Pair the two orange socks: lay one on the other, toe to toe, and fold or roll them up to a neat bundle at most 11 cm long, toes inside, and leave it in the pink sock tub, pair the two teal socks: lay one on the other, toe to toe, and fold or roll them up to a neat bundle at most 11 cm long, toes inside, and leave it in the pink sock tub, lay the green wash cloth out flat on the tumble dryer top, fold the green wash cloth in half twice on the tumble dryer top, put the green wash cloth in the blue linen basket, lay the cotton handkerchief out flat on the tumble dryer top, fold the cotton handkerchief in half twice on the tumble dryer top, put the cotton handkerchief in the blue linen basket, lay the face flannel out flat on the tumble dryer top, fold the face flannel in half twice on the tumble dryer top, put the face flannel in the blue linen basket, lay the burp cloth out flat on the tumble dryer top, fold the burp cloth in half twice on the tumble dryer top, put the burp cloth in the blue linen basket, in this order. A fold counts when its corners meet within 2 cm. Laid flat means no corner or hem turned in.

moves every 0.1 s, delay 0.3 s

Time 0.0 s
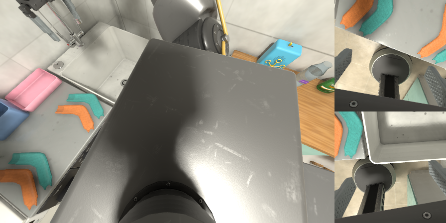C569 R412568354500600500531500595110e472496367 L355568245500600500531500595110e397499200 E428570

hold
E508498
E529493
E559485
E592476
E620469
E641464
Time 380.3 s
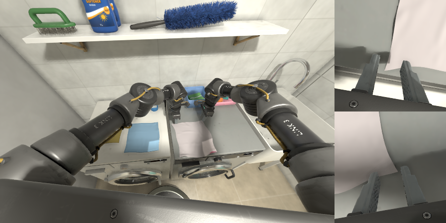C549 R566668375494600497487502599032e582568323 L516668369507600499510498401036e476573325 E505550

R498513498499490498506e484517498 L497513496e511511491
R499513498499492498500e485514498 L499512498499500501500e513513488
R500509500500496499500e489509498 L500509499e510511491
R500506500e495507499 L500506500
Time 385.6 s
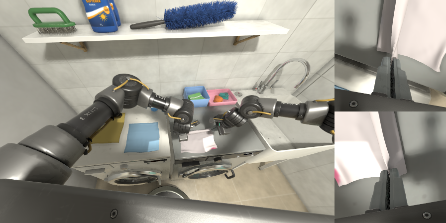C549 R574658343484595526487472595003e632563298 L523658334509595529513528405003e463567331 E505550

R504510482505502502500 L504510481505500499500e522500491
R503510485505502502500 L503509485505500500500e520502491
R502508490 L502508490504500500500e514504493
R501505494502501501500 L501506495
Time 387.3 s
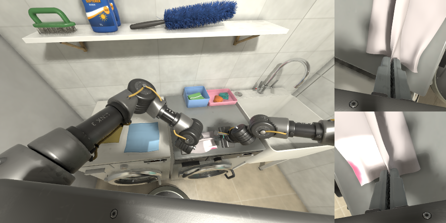C549 R577663333482592536495462593003e641569287 L525663324510592539514538408003e475569327 E505550

R496492522495501499500 L497491522495500500500
R496493523495501499500 L496493523496500500500
R496494523496500499500 L496495524496500500500
R496495524496500499500e480492519 L496495524496500500500
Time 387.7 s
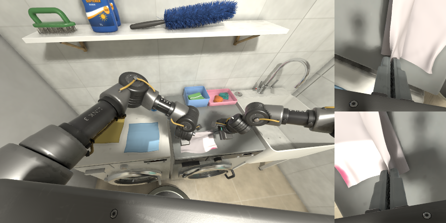C549 R575658341485594531496468595003e636564294 L524658333509594533515532406003e469564330 E505550

R497498518496500499500 L496498519496500500500
R498502509 L499502508
R501507496501500500500 L501507496501500499500
R505511487503500501500 L504511486503500499500
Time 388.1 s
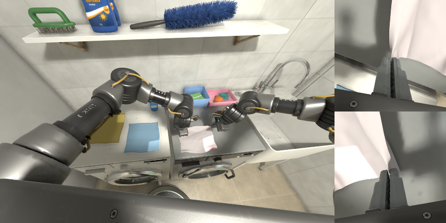C549 R574655350486596525496475597003e628561302 L523655342509596527515526404003e463562332 E505550

R506514480504500501500 L506514481505500500500e512510495
R505514479505500501500 L506514480505500500500e515509494
R505514480506500502500 L505514480505500500500
R505514481506500502500 L503514480505500500500
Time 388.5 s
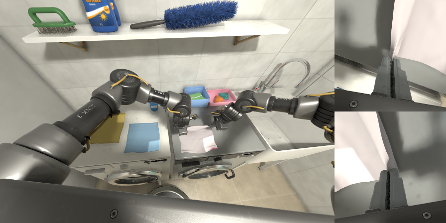C550 R574658350486596524496475597003e628562301 L523658342510596527515525404003e463564332 E505550

R504515480505500501500 L503514480506501500500
R503514480505499501500 L504514480506501500500
R503514480506499502500 L504514480506500499500
R504514480506499502500 L504514480506500499500
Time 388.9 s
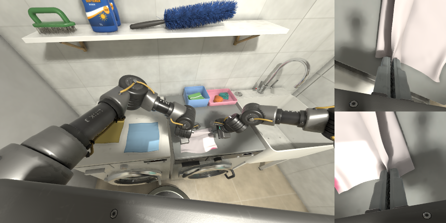C549 R576664342484593532497467594003e635568294 L525664334509594534515532407003e469568329 E505550

R503513481506500501500 L503513481506501500500
R502510483504500501500e508509484 L502511482
R502508485e506504489 L502508485502500500500
R501505490501500500500 L501505491
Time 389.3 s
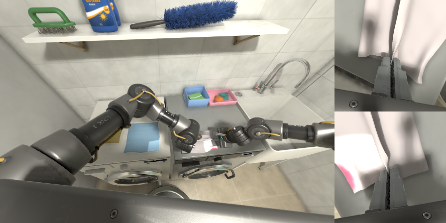C549 R578670334482590539496460592003e641574285 L527670326511590542515540410003e475575325 E505550

R500502495501500500500 L501503494
R500501498
hold
hold
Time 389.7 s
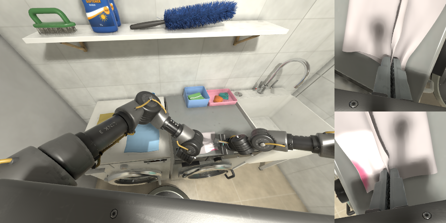C549 R579674328481589542497457590003e643577280 L528674320511589545514544411003e480580321 E505550

hold
R500499499499500500505 L499499500499500500514
R500498498498500500514 L500498498
R500497497497500500500 L500497496497500500500
R500497495496500500520 L501497495496500499509
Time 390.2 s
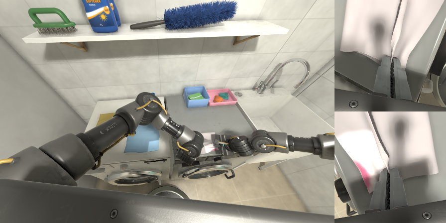C549 R579674327481589542497456590003e644577279 L528674319511589545514544411003e480580321 E505550

R500498494494500499500 L500498495493500500500
R500499494491501498507 L500499494491499500507
R500499493489501497500 L500499493490499501500
R500499493489501496500 L500500493489499501500e494496504
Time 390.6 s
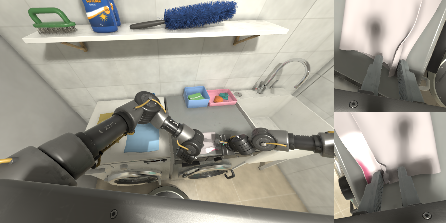C549 R579673326481590539497460592025e643576280 L528673318511590542514540410025e479579322 E505550

R501501493490501496500 L501500493489499502500
R501501493490501495500 L501501493489499502500
R501502492490501495500 L501502492489500503500
R501502493490501495500 L500502493490500503500
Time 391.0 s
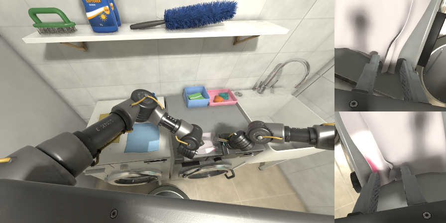C550 R579673323485595526497473596032e640573286 L528673315509595529515527405032e476578324 E505550

R501502494491500496500 L500502494491499502500
R500502496494500497500 L500502495493499501500
R500505496495500497500 L500505496495500502500
R500507496495500497500 L500507496496500502500
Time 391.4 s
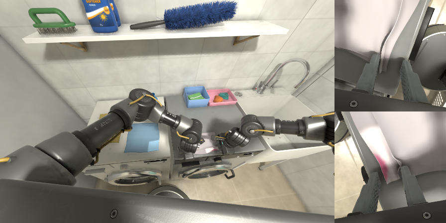C549 R580674320492599512497487599032e634571294 L529674312505599514515513402032e475579324 E505550

L501505497497500501500
hold
R499496500500500501500 L500496501500500499500
R499492500500500502500 L499491501500500498500
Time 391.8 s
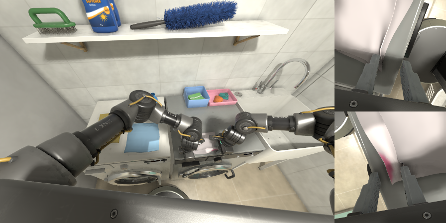C549 R580676318496600504496496600032e630572298 L529675310503600505516505401032e475580324 E505550

R500486502500500502500 L499486502501500497500
R500482504500500503500e505487498 L500483503501500497500
R499481506500500503500e506485498 L499482506500500497500
R499482507500500503500e505487498 L499482508500500497500
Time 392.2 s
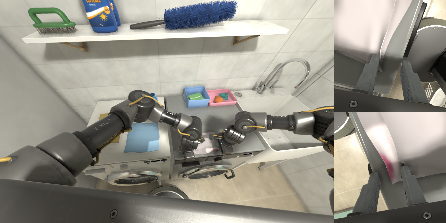C549 R580674318495600503496497600032e631571297 L529674310504600504515503401032e474580324 E505550

R499486508500500502500 L499485508
R500491506500500502500 L499491506500500499500
R500495504 L500495504
hold
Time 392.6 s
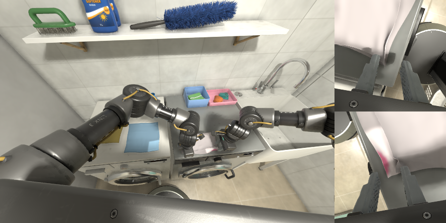C549 R579667320491600503497496600032e633565297 L529667312509600505516503401032e470575327 E505550

hold
hold
R499503501499501499500 L498495500500501500500
R499506502499502498503 L495490501501502499505
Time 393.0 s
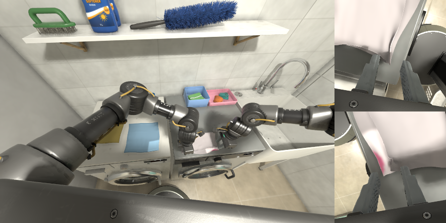C549 R579664322489599503497496600032e634564296 L528664314510599505516503401032e468573328 E505550

R499509503499504497500 L487483505501504499500
R498511504498505496500 L478479508501505499504e478480511
R498512504498506496495 L469477511501506499500
R499511503498505497500 L463477513501506499500
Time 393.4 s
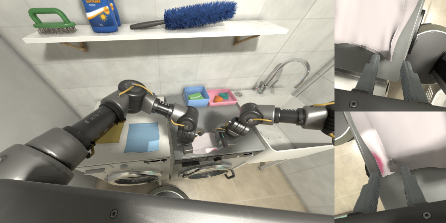C549 R579666323491600503499497600033e632565297 L527661315510599505514504401034e467572329 E505550

R500509501499503498500 L459479513500506499500
R500507500 L457483512500505499500
R500506500 L456487512500504499505
R500505500 L455488513500504499500
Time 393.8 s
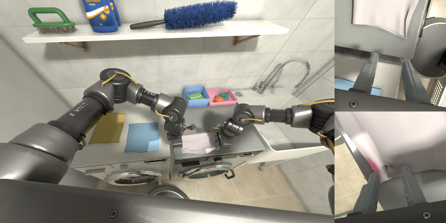C550 R579671324496600500506500600030e628568301 L514652319512599506505506400036e454563334 E505550

R499503500 L455490512500503499500e449488498
R499503500 L454491512500503499500e447487495
R500503500 L454491512500503499500
R501503499 L454492511500503499500
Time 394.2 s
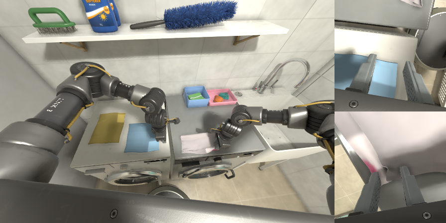C549 R579673324496600500507500600030e627569301 L495646325515599506499506400041e432558336 E505550

R500502499 L454492512
R500502500 L455493512501502499503
L459493510501502499500
R500501500 L465494508500502500500
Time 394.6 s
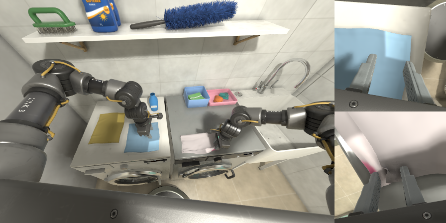C549 R579674324496600500507500600030e627570301 L475642329517598505495506400041e410554332 E505550

L474496506
R500501500 L485498504500501500496
L493499503
hold
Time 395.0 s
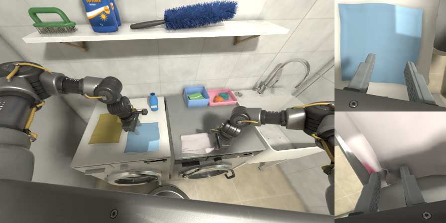C549 R579675324496600500507500600030e627571301 L459639334518598505492507401044e391552324 E505550

hold
hold
hold
hold
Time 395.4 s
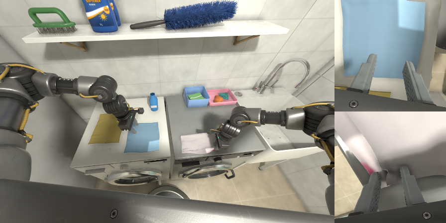C549 R579675324496600500507500600030e626571301 L456639334518598505492507401040e387552322 E505550

R500500500500500500497
R500500501
R500500502
R500500503500500500497
R501500503
R501500503500500500497
R500500503
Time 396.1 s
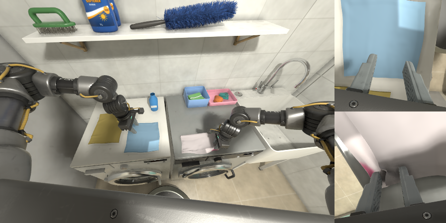C549 R579675325496600500507500600025e626571302 L456639334518598506492507401040e387552322 E505550

R500500503500500500497
hold
R500499500500500500497
hold
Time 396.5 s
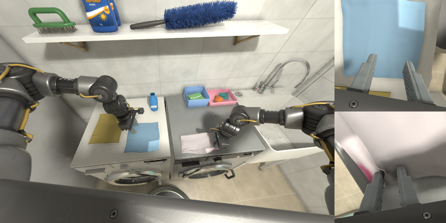C549 R579675326496600500507500600019e626571302 L456639334518598506492507401040e387552322 E505550

R500500500500500500497
hold
R500500501500500500497
hold
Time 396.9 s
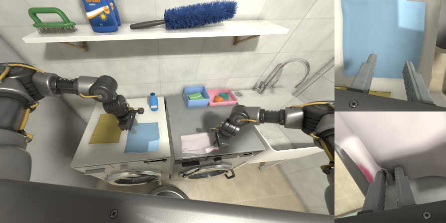C549 R579675326496600500507500600013e626571302 L456639334518598505492507401040e387552322 E505550

R500500502500500500497
R500500502
R500500502
hold
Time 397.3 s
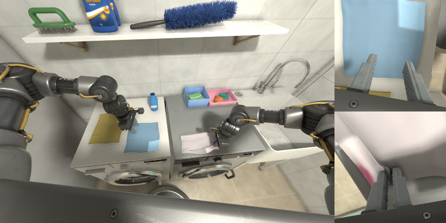C549 R579675327496600500507500600007e625571302 L456639334518598505492507401040e387552322 E505550

hold
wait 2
R500497501501500500500
R500493502502500500500
R500487505503500500500
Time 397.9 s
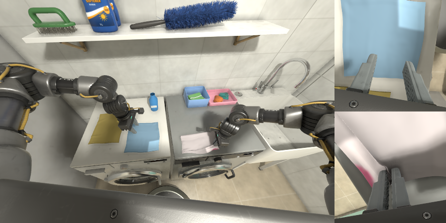C549 R579675328496600500507500600007e625571302 L456639334518598505492507401040e387552322 E505550

R500483509504500501500
R499481511504500501500e504485500
R499481512503500501500
R499481514503499501500
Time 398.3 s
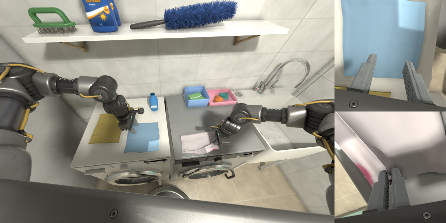C549 R579671329496600503506497600007e626569302 L456639334518598505492507401040e387552322 E505550

R499482515503499501500
R499482515503498501500
R500483515504498501500
R501488510505498502500
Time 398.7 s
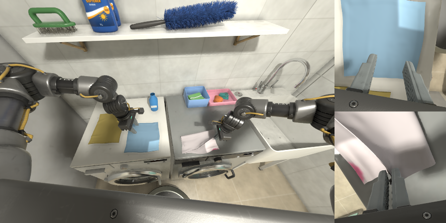C549 R579664335494599508506492600007e628564302 L456639334518598505492507401040e387552322 E505550

R501494504507499502500
R502503495507499502500
R502510487507499502500
R503514484506500502500
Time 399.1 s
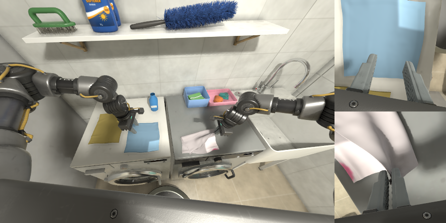C550 R579658340492599514503486599007e629560301 L456639334518598505492507401040e387552322 E505550

R503514483506500502500
R502514484506499502500
R502515484506499502500
R502516485506500502500
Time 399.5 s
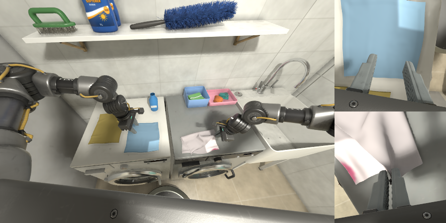C549 R580662335489597524504477597007e635564295 L456639334518598505492507401040e387552322 E505550

R502516485506500502500e511512482
R502515486505499502500
R502514488504499502500
R501512491503500501500
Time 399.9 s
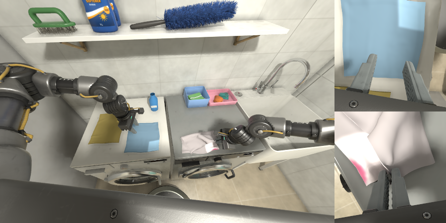C549 R580668328487594532503468595007e640570287 L456639334518598505492507401040e387552322 E505550

R500508494503500501500
R500503497
hold
hold
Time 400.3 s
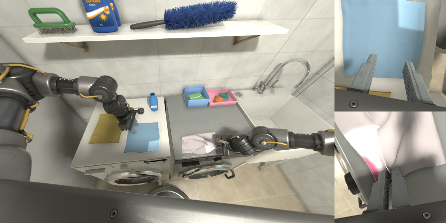C549 R581674324485592537503463593007e643575281 L456639334518598506492507401040e387552322 E505550

hold
L505501499500499500500
R500500500 L511502497500498500503e512499507
L521504495499496501500e523500513
L530506493499494501495e532502517
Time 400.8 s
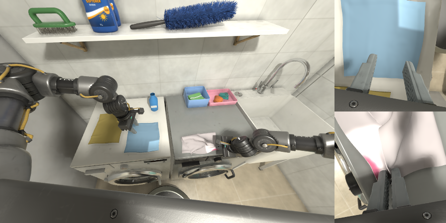C549 R581674323484591538503462593007e644576280 L456639334518598506492507401040e387552322 E505550

L539508491500492501500
L544509489500492501500
L546509489499491502500
L546510489499490502500
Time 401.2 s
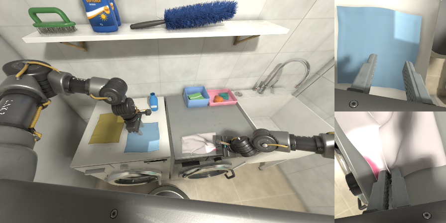C549 R581674323484591538503462593007e644575280 L466641332517598506499506400038e396552327 E505550

L545510489499490501500
L545510489499490501500
L544511489499490501503
L545512489499489502497e556506500
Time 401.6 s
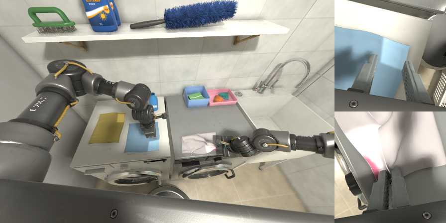C549 R581674323484591538503462593007e644575280 L486645328513599507512505401038e418556334 E505550

L545513489499487502500e558498497
L544513489499487502492e557499493
L543515489499487502500e553509489
L542517490499487502500e549516486
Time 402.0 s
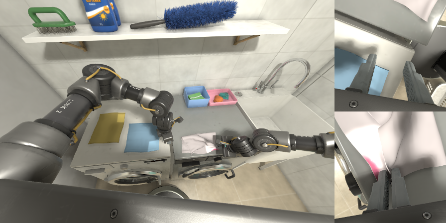C550 R581674323484591538503462593007e644576280 L505650323510599507528504404041e441560336 E505550

L540519490499488501500e544518484
L541521489498490500497
L540523490498490500500
L537524491498490501500
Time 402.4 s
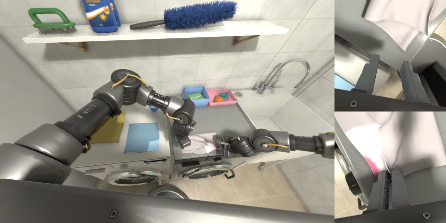C549 R581674323484591538503462593007e644576280 L522657319505600506546503411033e464563332 E505550

L527526493498490501500
L515525496498492500500
L505520499499496500500
L500514500500499500503
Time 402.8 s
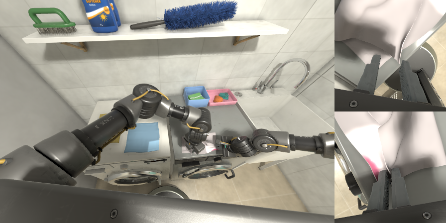C549 R581674323484591538503462593007e644576280 L539667315503600503558501419030e481572323 E505550

L499507500
hold
L500500501500500500496
hold
